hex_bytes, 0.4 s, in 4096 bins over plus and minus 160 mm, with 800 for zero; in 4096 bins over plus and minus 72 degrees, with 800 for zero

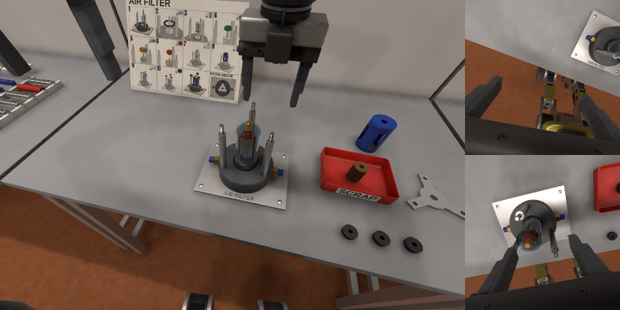R 67 200 306, 0 100 0, 97 0 -23, 72. L -204 111 233, 0 100 0, 100 0 -9, 110. Base. Head 5 50. Camera 425, 0 77 64, 100 0 0

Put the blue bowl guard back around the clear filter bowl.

A12BA981A80080080057C800800800800800800000800800800800800
